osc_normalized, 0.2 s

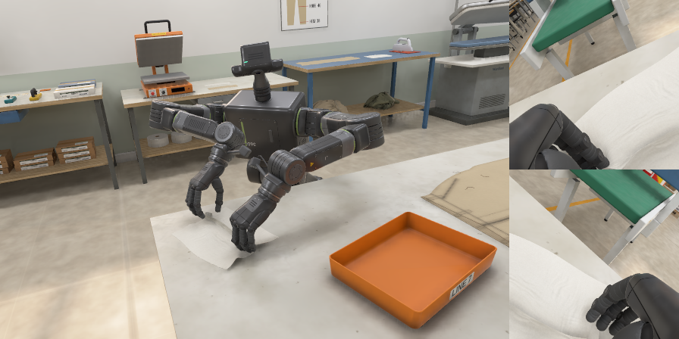R 593 46 885, 10 8 -99, 87 -48 5, 37, tips 15 20 124, 21 73 125, 4 72 125, -13 74 123, -28 75 110. L 680 196 866, -1 -14 -99, -88 48 -6, 0, tips 15 -37 125, 22 -50 126, 4 -51 126, -13 -47 122, -27 -48 109. Camera 1380 584 1407, -83 -40 -39, -42 91 -6

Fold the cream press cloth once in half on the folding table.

[0.018, -0.008, 0.021, 0.009, 0.007, 0.001, 0.16, 0.002, 0.007, 0.001, 0.000, 0.000, 0.000, 0.000, 0.000, 0.000, 0.000, 0.000, 0.000, 0.006, 0.006, -0.002, -0.002, -0.001, 0.002, 0.000, 0.000, 0.000, 1.00, 0.000, 0.000, 0.000, 0.000, 0.000, 0.000, 0.000, 0.000, 0.000, 0.000, 0.000, 0.000, 0.000, 0.000, 0.000]
